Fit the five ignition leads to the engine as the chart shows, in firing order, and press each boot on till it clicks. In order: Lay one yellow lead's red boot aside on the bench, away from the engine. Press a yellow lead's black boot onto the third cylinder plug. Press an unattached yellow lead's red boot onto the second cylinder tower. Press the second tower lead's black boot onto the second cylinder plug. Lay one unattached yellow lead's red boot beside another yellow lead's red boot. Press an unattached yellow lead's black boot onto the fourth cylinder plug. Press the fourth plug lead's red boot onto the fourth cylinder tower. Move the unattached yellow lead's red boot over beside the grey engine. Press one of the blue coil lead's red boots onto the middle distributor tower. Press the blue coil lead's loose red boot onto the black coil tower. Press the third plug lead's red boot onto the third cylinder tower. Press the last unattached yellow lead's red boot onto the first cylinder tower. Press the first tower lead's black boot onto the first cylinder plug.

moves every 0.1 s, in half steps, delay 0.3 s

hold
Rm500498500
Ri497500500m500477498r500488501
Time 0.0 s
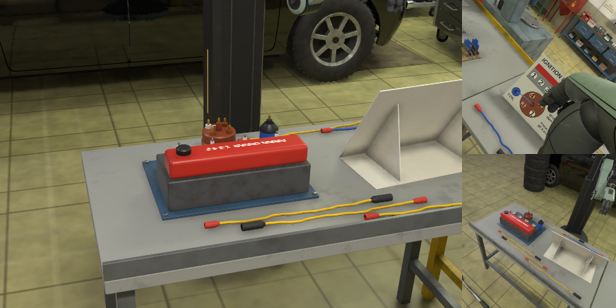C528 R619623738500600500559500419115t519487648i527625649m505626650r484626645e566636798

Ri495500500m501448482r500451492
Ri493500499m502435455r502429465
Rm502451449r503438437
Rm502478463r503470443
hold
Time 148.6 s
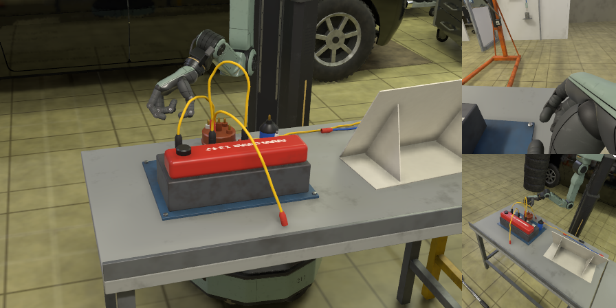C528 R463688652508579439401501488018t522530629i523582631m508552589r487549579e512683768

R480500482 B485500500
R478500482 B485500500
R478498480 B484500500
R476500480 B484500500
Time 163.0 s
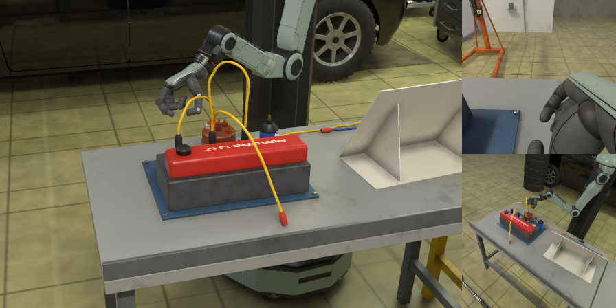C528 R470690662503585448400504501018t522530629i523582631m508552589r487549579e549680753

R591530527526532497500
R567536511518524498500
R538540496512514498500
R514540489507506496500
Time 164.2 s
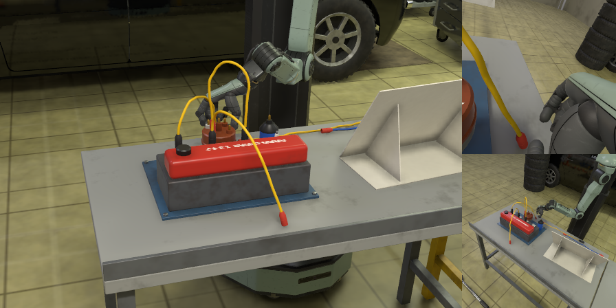C528 R494704671491596473407502536018t522530629i523582631m508552589r487549579e559681754

R497528486511494506500t500501500
R496522489505496503500
R495516493
R497508496
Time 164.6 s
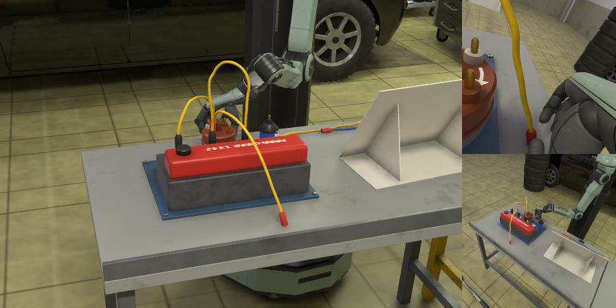C528 R493710668488598484405494530015t522532628i523580631m508552589r487549579e559681751

hold
hold
hold
R500502502
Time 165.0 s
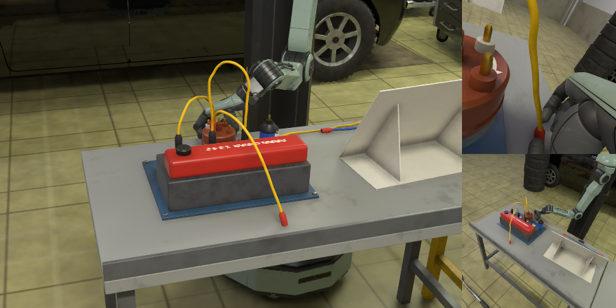C528 R492713667487598485405492529015t522533629i523581631m508552589r487549579e558680749

R503502504t500501500i500498500
Rt500504500i501495500
Ri501495500
Rt500504500i501495500
Ri500495500
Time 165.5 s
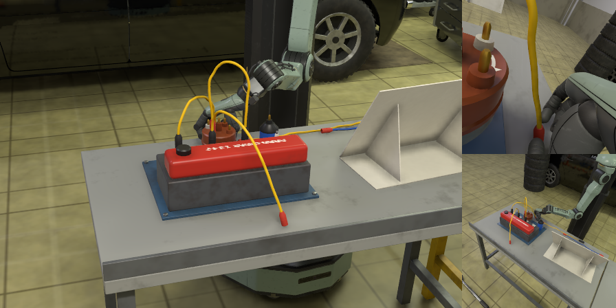C528 R493713667487598484405492529014t522533629i523580631m508552589r487549579e559680750

Ri500495500
Rt500502500i501495500
Rt500502500i501495500
Rt500500499i501494500
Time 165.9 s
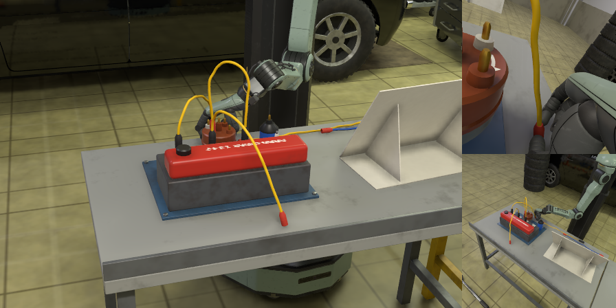C528 R493713667487598484405492529006t522537629i524573631m508552589r487549579e559681750

Rt500503498i500496497m500500499
Rt501508496i501493495m500500496r500500496
Rt502514494i502490493
Rm500500496
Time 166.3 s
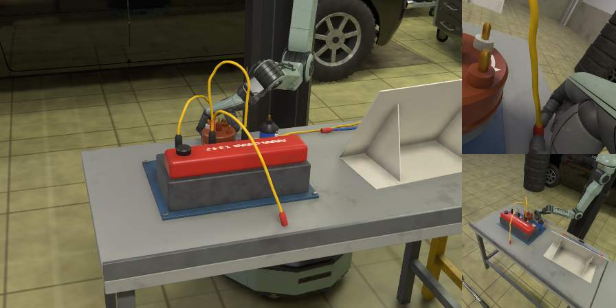C528 R493713667487598484405492529004t522537629i525569632m508552589r487549579e559681750

Rt501514494i502488494m500500496r500500497
Rm500500496r500500497
Rm500500496r500500497
Rm500500496r500501497
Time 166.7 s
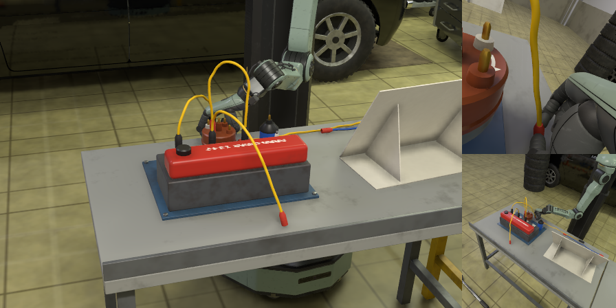C528 R493713667487598484405492529002t523539628i525568630m508552585r487549575e559681750

hold
R500492500t502513494m500500497r500501497e500492498
R500480500e500480498
R500466500m500501498r500501497e500466498
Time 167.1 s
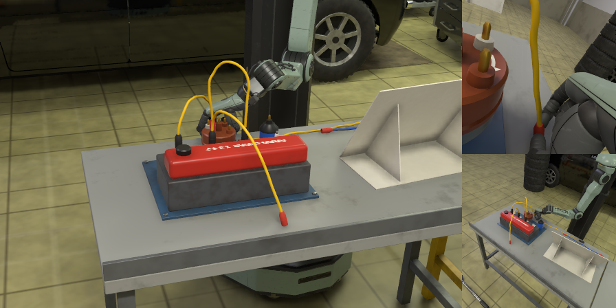C528 R493713667487598484405492529002t522539628i524569631m508552580r487549571e559681750

R500454500e500458498
R500446500e499456496
R500452500e499458496
R500458500e500460498
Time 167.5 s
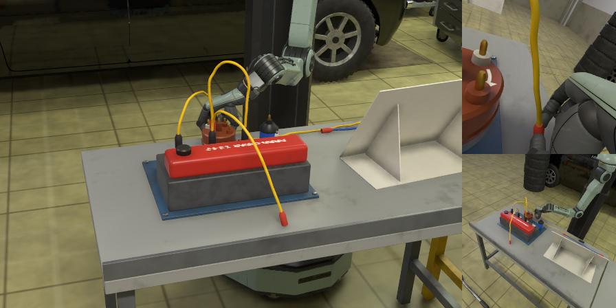C528 R493708667487598484405492529002t523539628i524568631m508553577r487551568e559677750

R500460500e500460498
R500460500e500460500
R500462500e500460500
R500462500e500460500
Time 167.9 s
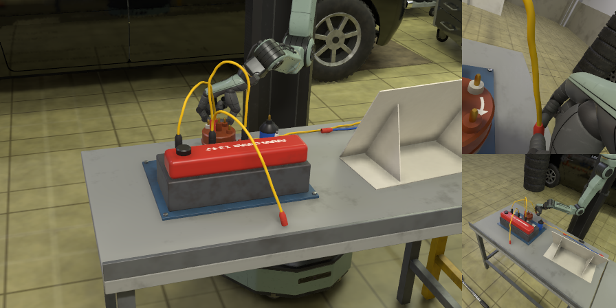C528 R493697667487598484405492529003t523539628i524568631m508553577r487551568e558667750

R500460500e500460500
R500462500t501510496i502491496m500501499r499501499e500460500
R500462500t500507497i501494497e500460500
R500468500t500506498e500460502
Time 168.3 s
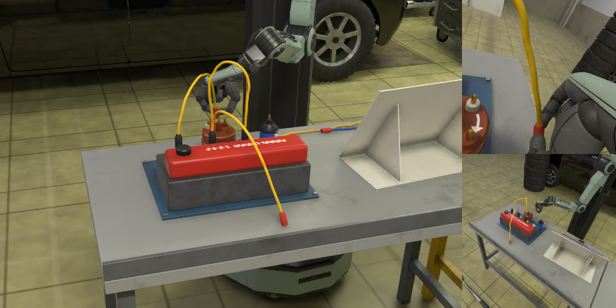C528 R493688667487598484405492529003t523539628i524568631m508553577r487551568e558658750

R500482500e500470502
Ri501494497
Rt501506497
hold
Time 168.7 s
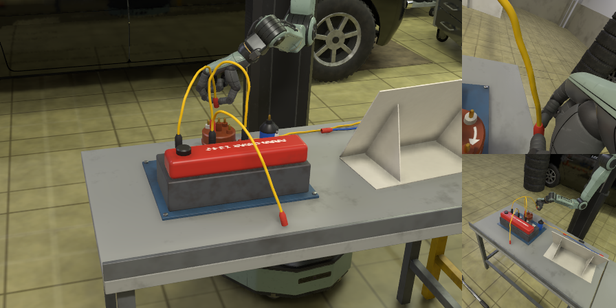C528 R493681667487598484405492529003t522539629i524569631m508554576r486552567e558649750

hold
R509480492495510503500
R517462484491520506500
R522460475489526508500t501507497r500500501
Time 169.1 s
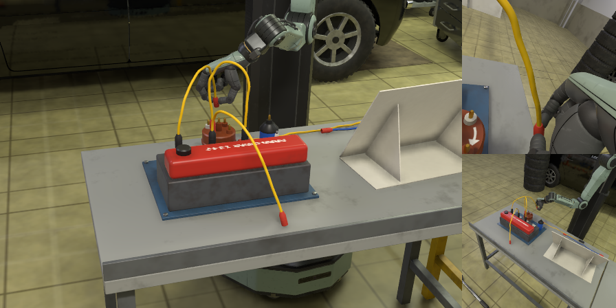C528 R493681667487598484405492529003t522539628i524568631m508554576r486552567e559648750

R524466467487528509500t501508497i501493496
R522476459485530509500t502509496i502491495
R520486455485530509500t502511496i502490495
R521492453485528509500t502512495i502489494
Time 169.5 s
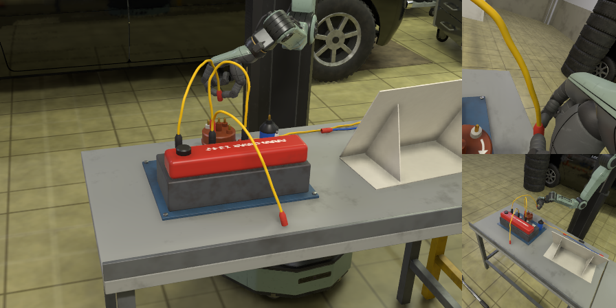C528 R496674663480596480411490544003t522539628i524569631m508554576r486552567e559647746

R524494448484528511500t501513494i502488493
R522498447484528511500
R516504446484526511500
R509510445485528509500
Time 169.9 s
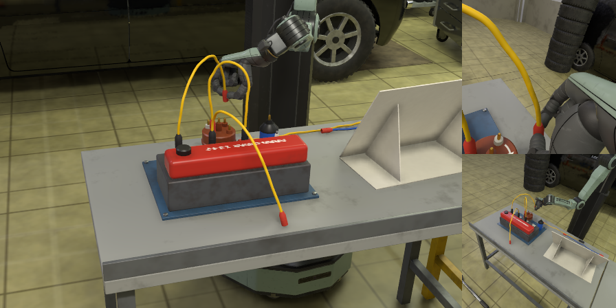C528 R500671653467591475424490564003t523539628i524568631m508554576r486552568e559643734

R504516448487528507500
R501520455489526504500
R499522464492522502500
R498512480496512501500
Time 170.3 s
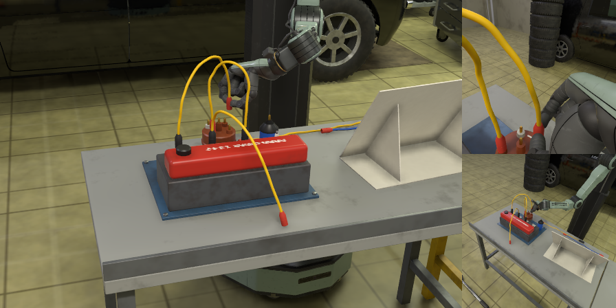C528 R503672640454585474440492580003t523539628i524568631m508554576r486552568e560636720

R499502494500504498500
Rt501512494i502489494
Rt501508497i501493497r500500499
Rt501506498i501494498
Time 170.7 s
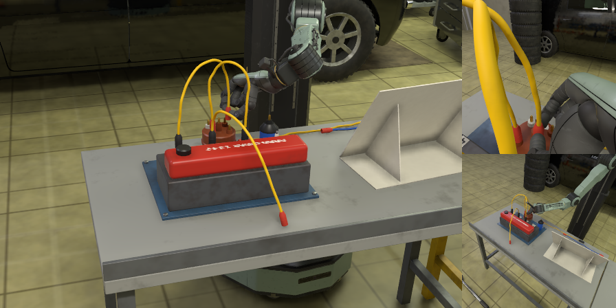C528 R502676634448582477452495587003t523539628i524568631m508554576r486552568e559627708

hold
R500504502i501494497
R502508502500500498500
R504512501
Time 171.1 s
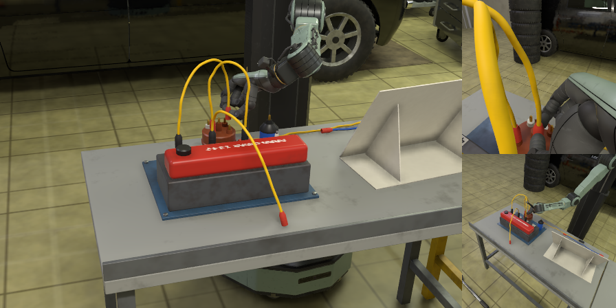C528 R502676634449583477452495587003t523539629i524569631m508554576r486552567e559627707

R502510502500500498500
R502510502
R502510502500500498500
R502512500
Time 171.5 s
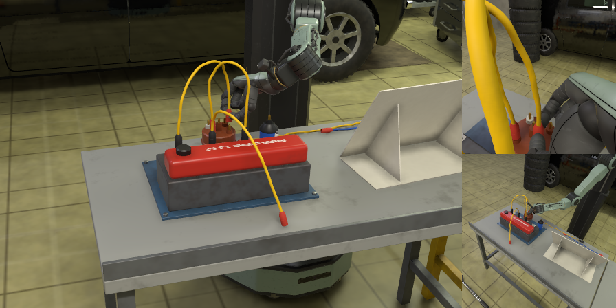C528 R503678634450583477452496587003t523539629i524568631m508554576r486552567e559627708

R500512500
R500512500
R500512500
R500508500
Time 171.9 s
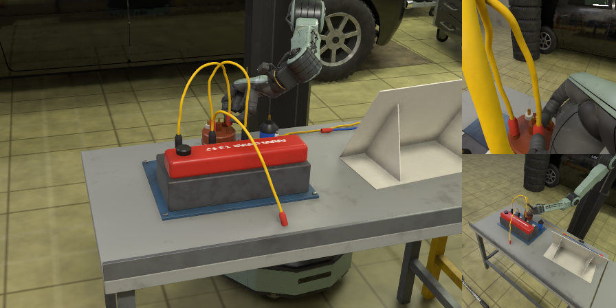C528 R503680634451584476452496588003t523539629i524568631m508554576r486552567e559627708

R500506500r500500501
Rt501508496i502493496
Rt501509496i502491496
Rt501511495i502490495
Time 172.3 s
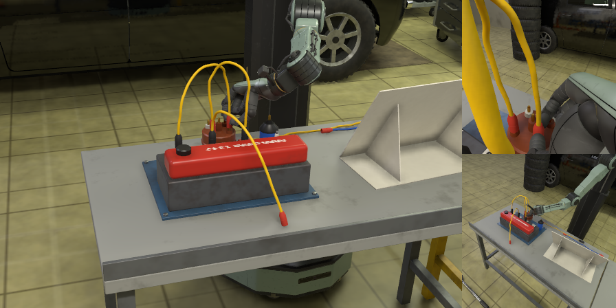C528 R503682635451584476452496588003t523539629i524568631m508554576r486552567e559627707

Rt501515493i502486492
R500504498t501516493i502485492
R500508498
R500512500
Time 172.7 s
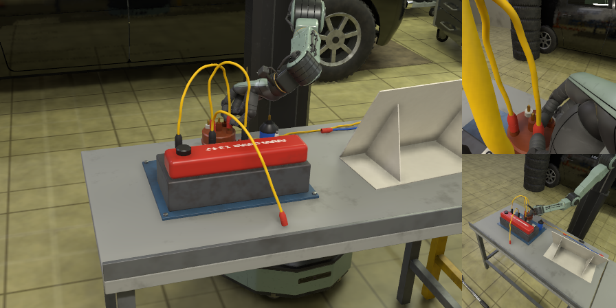C528 R503682635451584476452496588003t523539628i525568631m508554576r486552568e559627707

R500514500t501516492
R500518500
R500522500
R500524500
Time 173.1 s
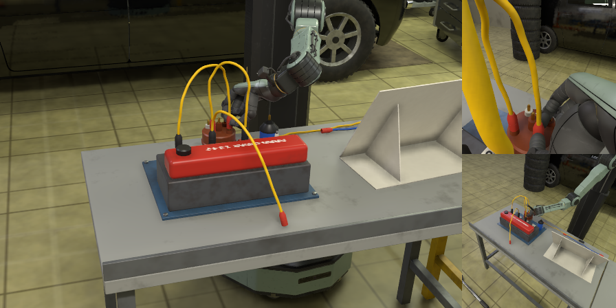C528 R503683635451584476452497588003t523539628i525569631m508554576r486552568e559627707

R500524500
R500522502
hold
hold
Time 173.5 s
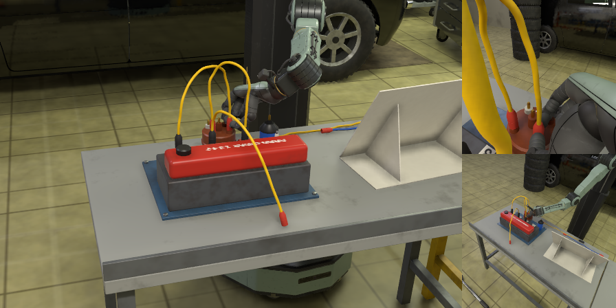C528 R503684635450583476452497588003t524540628i525569630m508554576r486552568e559627707

R500516500
R500512500t500512495i502488494
Rt500504498i501496498
Rt500499500i501500500
Ri500501500
Rt500499500
R498502500t500499500i499501500
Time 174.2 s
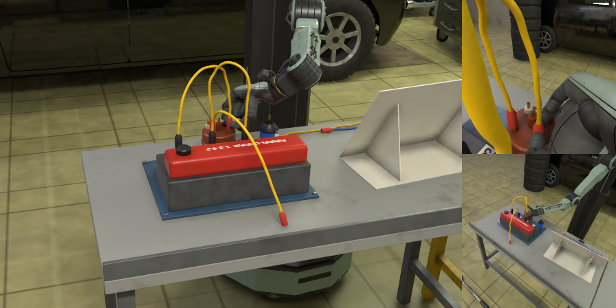C528 R503684635451584476452497588003t524539628i525569630m508554576r486552568e559627707

Rt500496500i499503500
Rt500495500i499505500
Rt500495500i499506500
Rt500499500i499506501
